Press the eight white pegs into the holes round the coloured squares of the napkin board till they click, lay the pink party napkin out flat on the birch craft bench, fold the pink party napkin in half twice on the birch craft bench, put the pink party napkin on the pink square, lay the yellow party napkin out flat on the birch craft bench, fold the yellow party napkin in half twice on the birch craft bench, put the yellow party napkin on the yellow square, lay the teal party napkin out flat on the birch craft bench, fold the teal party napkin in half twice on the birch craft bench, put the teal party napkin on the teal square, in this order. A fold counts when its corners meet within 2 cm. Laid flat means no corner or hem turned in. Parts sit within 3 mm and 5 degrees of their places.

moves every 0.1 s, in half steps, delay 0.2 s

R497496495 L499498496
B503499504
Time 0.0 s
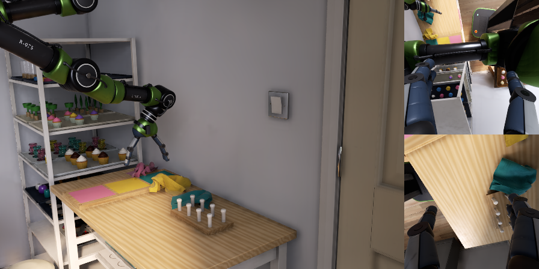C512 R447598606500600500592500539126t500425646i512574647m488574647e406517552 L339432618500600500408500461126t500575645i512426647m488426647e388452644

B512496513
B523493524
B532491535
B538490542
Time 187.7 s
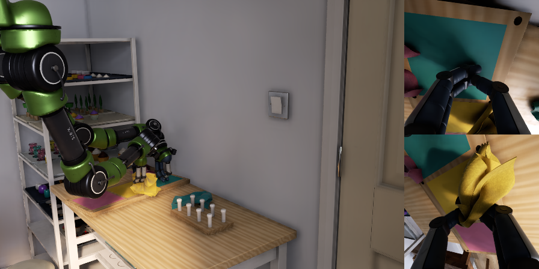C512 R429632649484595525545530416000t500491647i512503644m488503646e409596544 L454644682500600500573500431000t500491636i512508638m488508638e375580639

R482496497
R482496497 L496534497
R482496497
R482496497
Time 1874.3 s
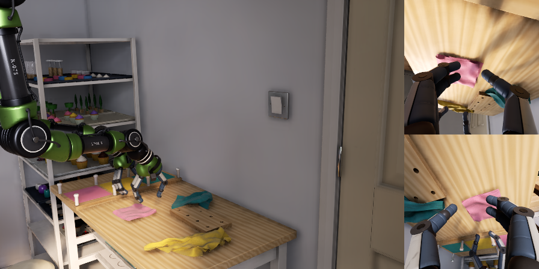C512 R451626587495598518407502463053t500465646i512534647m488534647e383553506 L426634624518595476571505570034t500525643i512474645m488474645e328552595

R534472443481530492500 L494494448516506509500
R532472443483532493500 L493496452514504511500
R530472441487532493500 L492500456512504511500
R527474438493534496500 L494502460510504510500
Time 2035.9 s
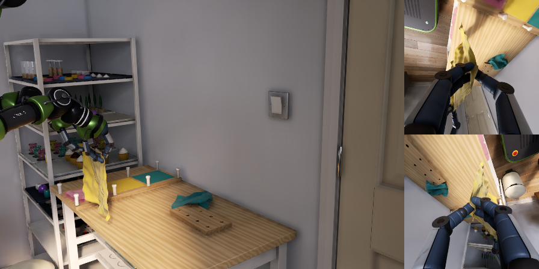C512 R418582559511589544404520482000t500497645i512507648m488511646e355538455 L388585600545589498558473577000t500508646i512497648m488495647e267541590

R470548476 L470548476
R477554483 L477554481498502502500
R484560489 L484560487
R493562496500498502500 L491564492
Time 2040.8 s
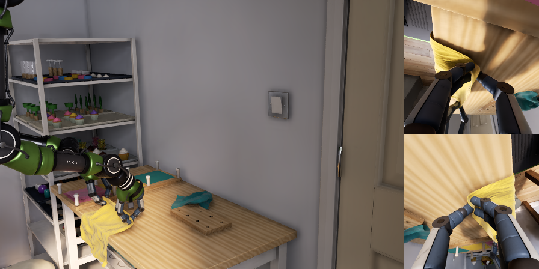C512 R436640572490595531404499472000t500497645i512507648m488511646e371552492 L404639611527594482567495574000t500507646i512497648m488496647e301552586

R534500525 L533500527500500502500
R534498525497498504500 L533500527499500504500
R534500525 L534500525
R535498527498498502500 L536500525497502504500
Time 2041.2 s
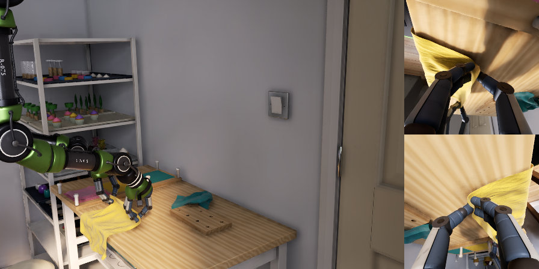C512 R442640576488595530404497472000t500497645i512507648m488511646e376553498 L410640616526595481567497574000t500507646i512497648m488496647e308553588

R535498527 L534500525
R534498525498500502500 L534500525
R534500523497500504500 L534500525498500502500
R534502523 L534498523497500504500
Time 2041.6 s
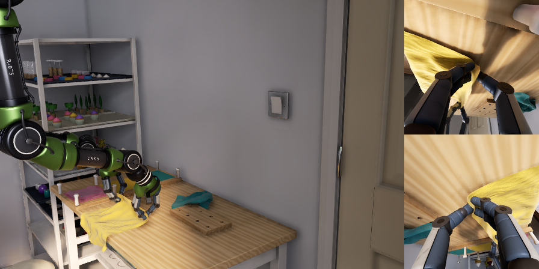C512 R448640581487595528404495471000t500497645i512507648m488511646e382553504 L416640620524595479568499573000t500507646i512497648m488496647e316553590

R529502520 L529498520
R524500515500498502500 L521500516
hold
L503498505
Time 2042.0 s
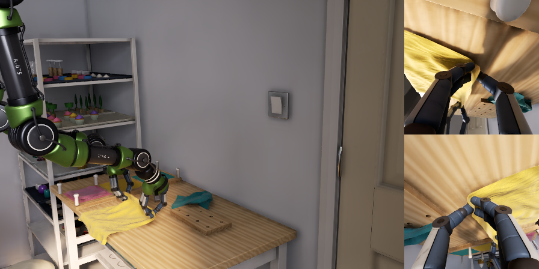C512 R454641585485595527404493471000t500497645i512507648m488511646e388552509 L421640624522595478568501573000t500507646i512497648m488496647e324552594

R500498500
hold
hold
hold
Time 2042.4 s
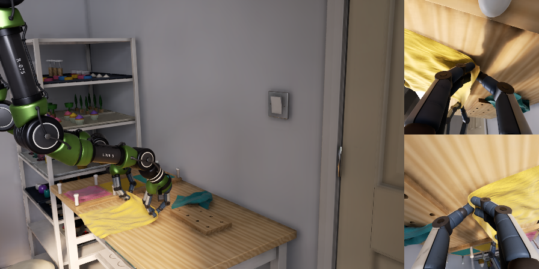C512 R456641586484595527405492470000t500497645i512507648m488511646e390552511 L423640626522595478568502573000t500507646i512497648m488496647e326552594

hold
hold
hold
R500498500 L502500500500502500500
R503500505 L507500504
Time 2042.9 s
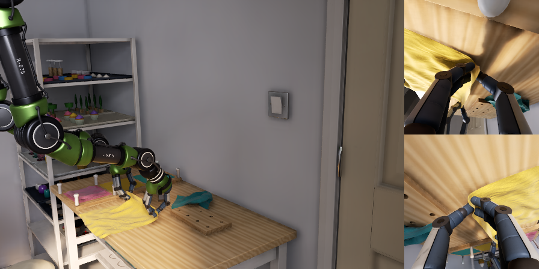C512 R456641586484595527405492470000t500497645i512507648m488511646e390552511 L423640626522595478568502573000t500507646i512497648m488496647e326552594

R507500507498500502500 L513502509500502502500
R510500510 L514502511
R512500513498500502500 L516502511497502504500
R512502513498500502500 L516502511
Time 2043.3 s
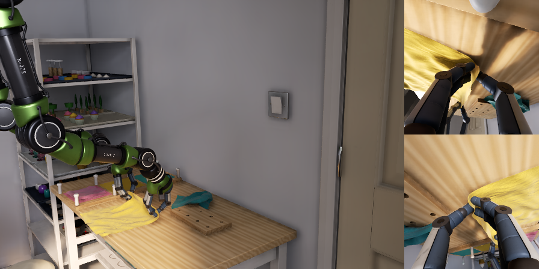C512 R456641587484595526405492471000t500497645i512507648m488511646e391552512 L424641627521595477569502573000t500507646i512497648m488496647e327552595

R512502511 L518502514
R512500511500500502500 L516502513498502502500
R511498508500500502500 L514502511
R507500507 L509502508500500502500
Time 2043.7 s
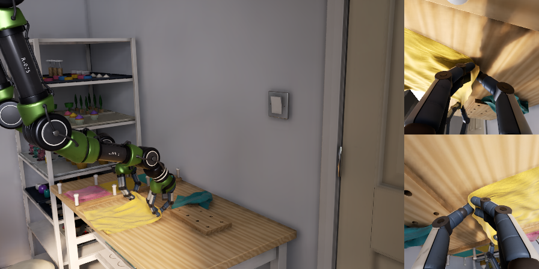C512 R459641589483595525405491471000t500497645i512507648m488511646e394551515 L427641629519595476569504572000t500507646i512497648m488496647e332551597

L505500505
R502498502
hold
hold
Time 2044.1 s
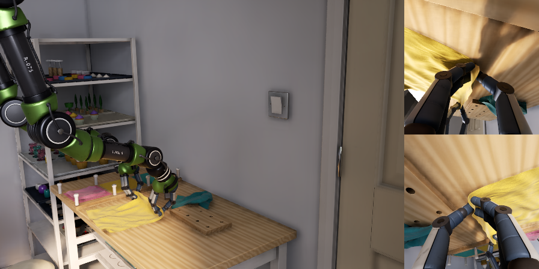C512 R460642590482595525405490471000t500497645i512507648m488511646e396550517 L429642630518595475570505572000t500507646i512497648m488496647e335550599

R500500502
R501500504 L498500502
R502500509
R502498511 L495502503
R504498511 L495500503
